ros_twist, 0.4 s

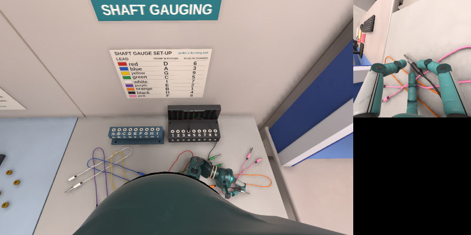R 202 -336 880, -41 -65 -64, 36 54 -77, 27, tips 0 -23 153, 18 11 151, -18 11 152. Base. Camera 99 -13 1728, 55 -11 -83, -20 -98 0

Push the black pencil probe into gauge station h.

twist: {linear: {x: 0.000, y: 0.000, z: 0.000}, angular: {x: 0.00, y: 0.00, z: 0.00}}
gripper: {position: 0.033}
thumb: {thumb_x: 0.000, thumb_y: 0.000, thumb_z: 0.000}
index: {index_x: 0.003, index_y: 0.002, index_z: 0.000}
middle: {middle_x: -0.003, middle_y: 0.003, middle_z: 0.003}
cmd_vel: {linear: {x: 0.000, y: 0.000}, angular: {z: 0.000}}
